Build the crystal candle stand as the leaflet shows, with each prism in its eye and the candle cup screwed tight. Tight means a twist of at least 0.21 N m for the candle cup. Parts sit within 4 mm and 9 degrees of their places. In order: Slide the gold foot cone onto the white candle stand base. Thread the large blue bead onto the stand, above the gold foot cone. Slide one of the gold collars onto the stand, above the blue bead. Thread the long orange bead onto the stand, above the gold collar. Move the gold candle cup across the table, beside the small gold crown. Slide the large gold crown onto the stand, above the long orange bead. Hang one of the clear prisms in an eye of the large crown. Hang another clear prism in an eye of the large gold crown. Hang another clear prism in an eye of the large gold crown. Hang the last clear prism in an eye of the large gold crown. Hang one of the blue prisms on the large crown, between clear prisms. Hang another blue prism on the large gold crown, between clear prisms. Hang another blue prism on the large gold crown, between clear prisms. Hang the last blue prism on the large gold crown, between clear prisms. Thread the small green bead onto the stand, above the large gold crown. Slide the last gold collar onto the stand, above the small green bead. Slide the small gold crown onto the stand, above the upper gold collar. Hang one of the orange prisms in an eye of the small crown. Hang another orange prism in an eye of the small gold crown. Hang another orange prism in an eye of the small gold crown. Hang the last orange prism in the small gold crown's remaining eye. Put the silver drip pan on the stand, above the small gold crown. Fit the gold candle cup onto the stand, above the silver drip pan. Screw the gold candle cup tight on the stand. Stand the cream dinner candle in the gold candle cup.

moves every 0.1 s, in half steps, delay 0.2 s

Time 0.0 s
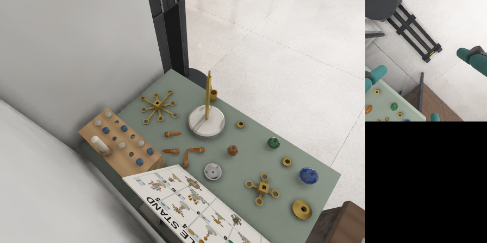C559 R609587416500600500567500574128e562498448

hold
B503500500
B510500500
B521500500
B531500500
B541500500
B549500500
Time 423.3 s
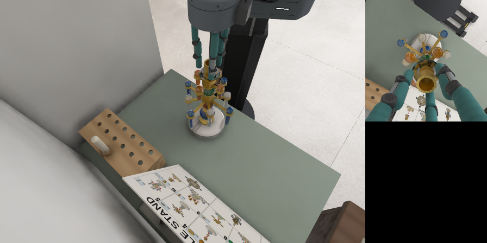C559 R512599351500600500571500570045e543485381

R497500499500402500500
R500500500500408500500
R502500499499428498500
R500500500499452498500
R500500500500476500500
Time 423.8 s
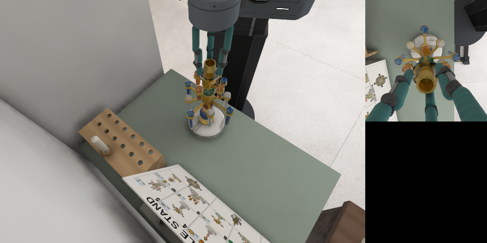C559 R512599351500600500495500600045e540485383

R500500500
hold
R501500502500500500484
hold
hold
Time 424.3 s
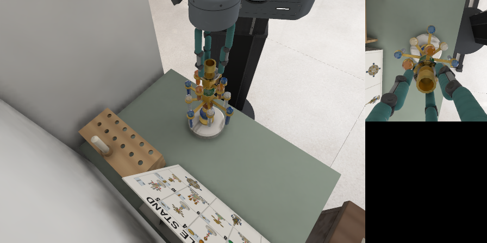C559 R512599351500600500484500599045e540485384

hold
hold
hold
hold
hold
R500500500
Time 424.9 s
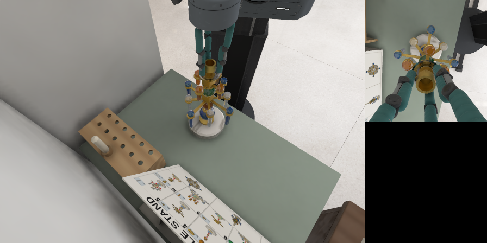C559 R512599351500600500484500599031e540485384

hold
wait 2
R500500500500518500500
R500502500500536500500
R500502500500544500500
R499502498500544500500
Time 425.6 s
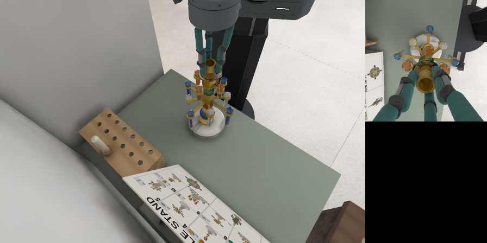C559 R512599351500600500497500600031e540485384

R499502498500542500500
R499504498500542500500
R499504498500544500500e508502490
R500504500500540500500
R500504500500526500500
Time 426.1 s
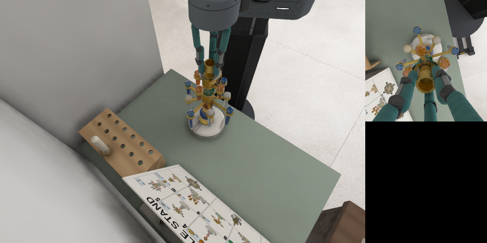C559 R512599351500600500536500593031e542485382

hold
hold
R500504500500518500500
R500504500500534500500
R500504500500542500500
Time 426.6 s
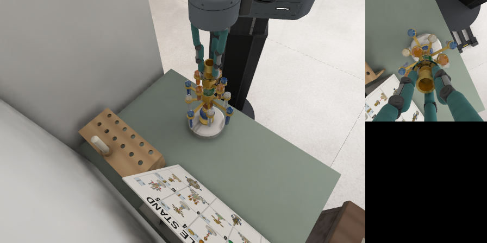C559 R512599351500600500551500586031e542485382

R500504500500542500500
R500504500500544500500
R500504500500544500500
R500504500500544500500
R500504500500540500500
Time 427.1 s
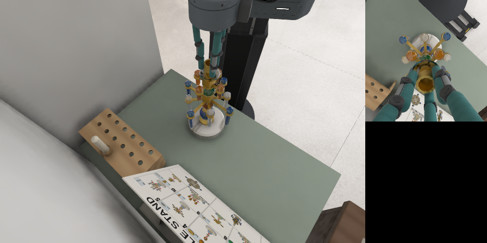C559 R512599351500600500580500560031e543486381

R500504500500526500500
hold
hold
R500504500500516500500
R500504500500534500500
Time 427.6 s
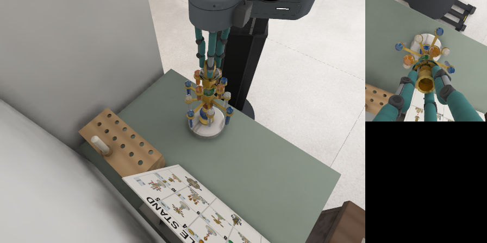C559 R512599351500600500590500543031e544486381

R500504500500542500500
R499504498500544500500
R499504498500544500500
R499504498499544498500
R500504500499544498500
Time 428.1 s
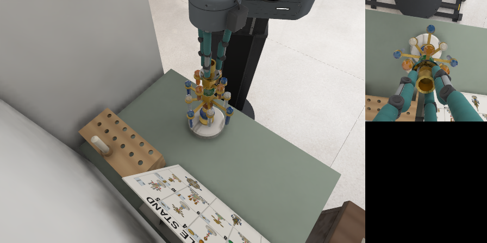C559 R512599351500600500600500508031e544486380

R500504500500540500500
R500504500500524500500
hold
R500504500500502500500
hold
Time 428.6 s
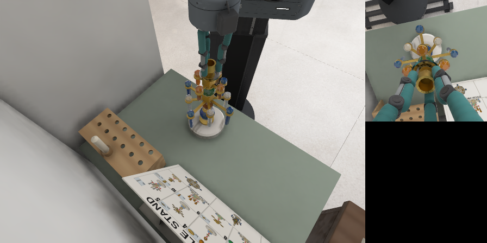C559 R512599351500600499598500481031e544486380

hold
R500504500500518500500
R500504500502536499500
R500504500502542499500
R500504500500542500500
